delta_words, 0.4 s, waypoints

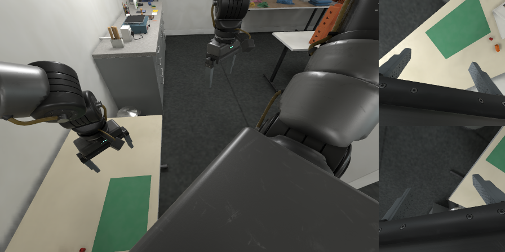R 104 296 482, -1 100 0, -69 0 -73, 110. L -249 441 248, 0 100 0, -69 0 -73, 110. Base. Head -47 50. Camera 847, 0 76 65, 100 0 0

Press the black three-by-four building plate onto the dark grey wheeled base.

R left 6 down 1 away 3 tipaway 0 L left 5 down 1 away 2 tipaway 0 B544503589
